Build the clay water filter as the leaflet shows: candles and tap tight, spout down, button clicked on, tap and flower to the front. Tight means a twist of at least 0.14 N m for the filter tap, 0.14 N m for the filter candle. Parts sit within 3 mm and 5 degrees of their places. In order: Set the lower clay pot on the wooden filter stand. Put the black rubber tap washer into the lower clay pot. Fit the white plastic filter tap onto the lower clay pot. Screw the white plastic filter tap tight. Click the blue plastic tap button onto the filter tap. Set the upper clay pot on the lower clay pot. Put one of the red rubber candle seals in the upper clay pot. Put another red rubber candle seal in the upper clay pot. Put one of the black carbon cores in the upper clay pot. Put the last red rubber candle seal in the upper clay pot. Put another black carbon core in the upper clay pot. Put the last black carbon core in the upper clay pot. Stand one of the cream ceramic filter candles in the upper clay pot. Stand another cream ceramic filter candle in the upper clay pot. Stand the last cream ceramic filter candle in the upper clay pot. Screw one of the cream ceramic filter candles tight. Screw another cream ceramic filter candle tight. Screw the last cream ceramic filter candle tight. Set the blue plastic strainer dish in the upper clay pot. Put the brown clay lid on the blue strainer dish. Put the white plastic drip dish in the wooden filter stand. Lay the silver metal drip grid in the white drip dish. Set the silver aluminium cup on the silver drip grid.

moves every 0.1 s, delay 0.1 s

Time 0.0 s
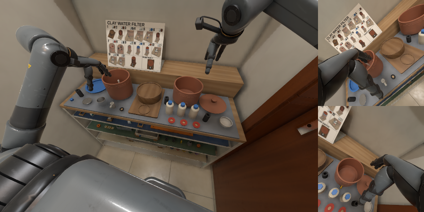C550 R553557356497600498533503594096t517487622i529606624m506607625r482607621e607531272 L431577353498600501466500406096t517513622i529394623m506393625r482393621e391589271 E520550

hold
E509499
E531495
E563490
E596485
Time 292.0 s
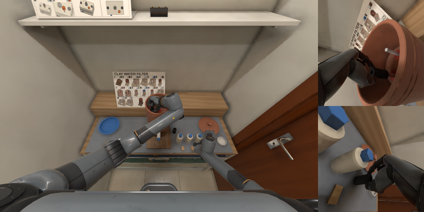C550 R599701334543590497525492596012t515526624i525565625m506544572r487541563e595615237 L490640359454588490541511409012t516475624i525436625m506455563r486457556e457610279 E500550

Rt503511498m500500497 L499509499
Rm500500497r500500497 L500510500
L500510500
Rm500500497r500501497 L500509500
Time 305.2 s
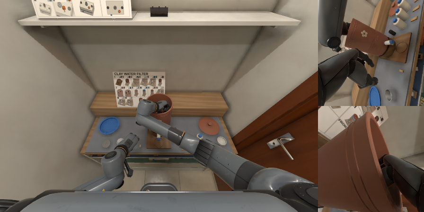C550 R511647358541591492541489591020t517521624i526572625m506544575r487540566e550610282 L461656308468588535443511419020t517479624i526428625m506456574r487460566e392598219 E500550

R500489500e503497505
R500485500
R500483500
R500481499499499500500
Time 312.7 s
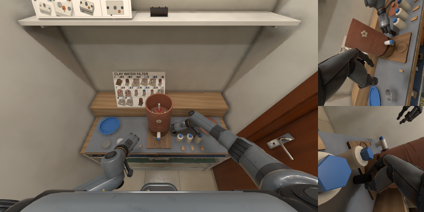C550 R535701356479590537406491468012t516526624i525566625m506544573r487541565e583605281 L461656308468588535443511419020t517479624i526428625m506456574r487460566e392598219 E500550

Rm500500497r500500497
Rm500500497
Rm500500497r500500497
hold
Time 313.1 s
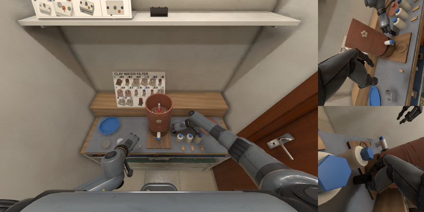C550 R535701356479590537406491468012t516526624i525566625m506544568r487541560e583605281 L461656308468588535443511419020t517479624i526428625m506456574r487460566e392598219 E500550

Rt502509498m500500497r500500497
hold
hold
Ri499490497m500501498r500501499
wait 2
R500498499m500501499r500501499
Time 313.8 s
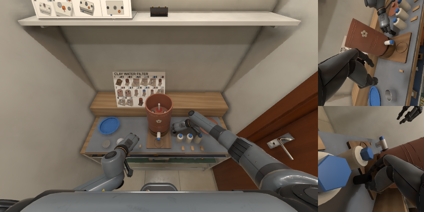C550 R535701356479590537406491468012t516526624i525565625m506545565r487541558e583605281 L461656308468588535443511419020t517479624i526428625m506456574r487460566e392598219 E500550

R500496499
R501494500
R501492500
R502488500
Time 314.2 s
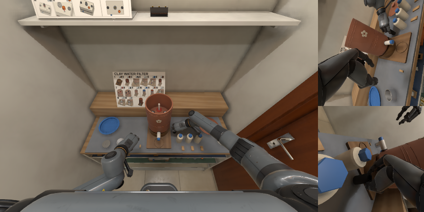C550 R535699356479590537406492468013t516526624i525565625m506546564r486542557e586605280 L461656308468588535443511419020t517479624i526428625m506456574r487460566e392598219 E500550

R502483500
R504478500e520490496
R504473500500501500500
R505466500
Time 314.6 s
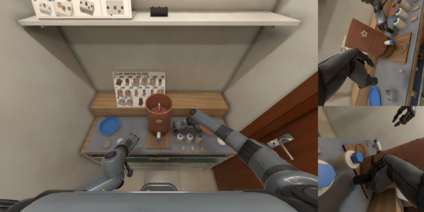C550 R536691356480590538405492468013t516526624i525565625m506546564r486542557e595601278 L461656308468588535443511419020t517479624i526428625m506456574r487460566e392598219 E500550

R506462500500501501500t503510498r500501500
R507458501500502501500
R506456502499502500500e524478496
R505455503499502500500e521476498
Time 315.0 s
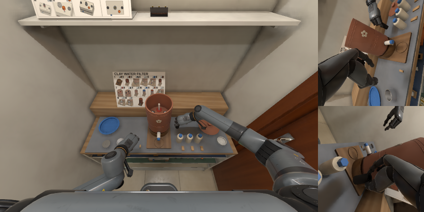C550 R539673356480590538405491471013t516526624i525565625m506546564r486543557e606593275 L461656308468588535443511419020t517479624i526428625m506456574r487460566e392598219 E500550

R504455505500503501500e518478498
R504453506500503501500
R504453506500503500500
R503452507500503500500
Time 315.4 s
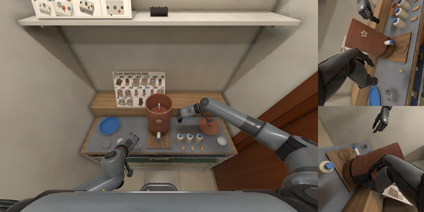C550 R541652358482590539403491475013t517526624i525565625m506546564r486543557e613583274 L461656308468588535443511419020t517479624i526428625m506456574r487460566e392598219 E500550

R502453507500503500500
R499454508500503500500e507479504
R495456509500503500500e505480506
R491459511499504500500e501484509
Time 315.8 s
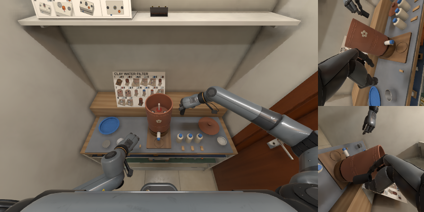C550 R541632361484590540402492480013t517526624i525565625m506546564r486543557e617574275 L461656308468588535443511419020t517479624i526428625m506456574r487460566e392598219 E500550

R487462513499504500500e497488511
R482465514500504500500e494490514
R477469514500504501500e492492516
R474475513501504501500
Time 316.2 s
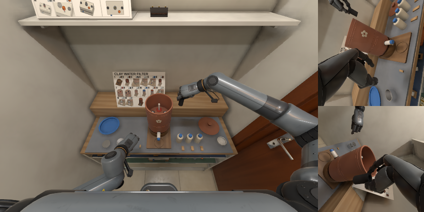C550 R534615367487591540401491486013t517526624i525565625m506546564r486543557e614569282 L461656308468588535443511419020t517479624i526428625m506456574r487460566e392598219 E500550

R473481513501503500500
R470489511500502500500
R468494510500502500500
R467499509500502500500
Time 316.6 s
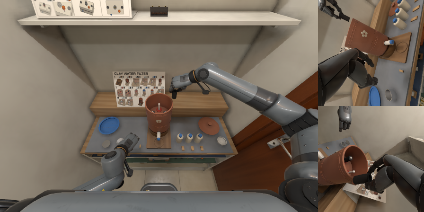C550 R522608372488591541401491491013t517526624i525565625m506546564r486543557e607569290 L461656308468588535443511419020t517479624i526428625m506456574r487460566e392598219 E500550

R467502509
R470505508501501500500
R475508506501501500500
R481512505
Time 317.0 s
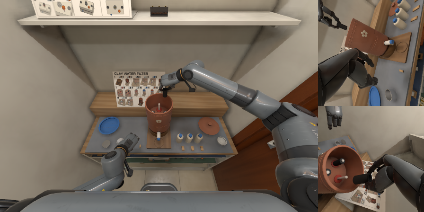C550 R508609376489591541401492493013t517526624i525565625m506546564r486543557e598572297 L461656308468588535443511419020t517479624i526428625m506456574r487460566e392598219 E500550

R486516504
R492519503
R497520501500501500500
R499519500
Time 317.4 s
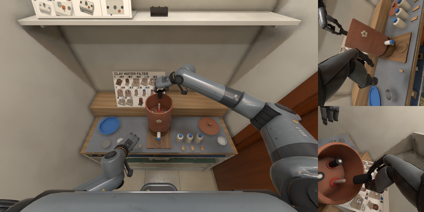C550 R502617378489591541401491493013t517526624i525565625m506546564r486543557e594575298 L461656308468588535443511419020t517479624i526428625m506456574r487460566e392598219 E500550

R499517500
R500515500
R500513499e500502499
R500511499
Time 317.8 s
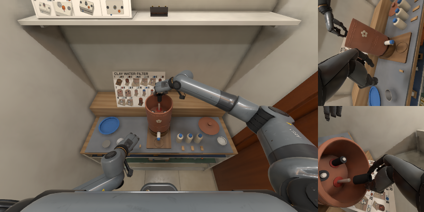C550 R502624378490591541401491494013t517526624i525565625m506546564r486543557e593578297 L461656308468588535443511419020t517479624i526428625m506456574r487460566e392598219 E500550

R501508500
R500506500
R500503500
hold
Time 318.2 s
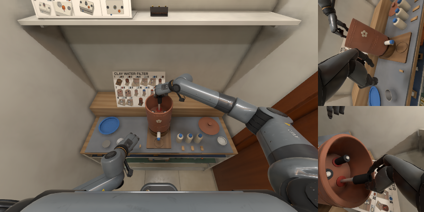C550 R502628378490591541401491494013t517526624i525565625m506546564r486543557e592579297 L461656308468588535443511419020t517479624i526428625m506456574r487460566e392598219 E500550

hold
hold
R499499500
R499500500499500501500
R499501500
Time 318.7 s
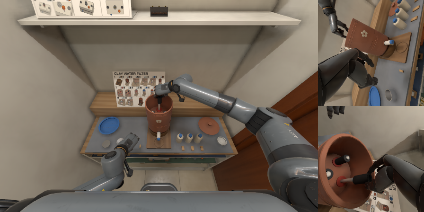C550 R502628378489591541401491494013t517526624i525565625m506546564r486543557e592579297 L461656308468588535443511419020t517479624i526428625m506456574r487460566e392598219 E500550

R499502500499500501500
R499503500
R500503500
R500503500
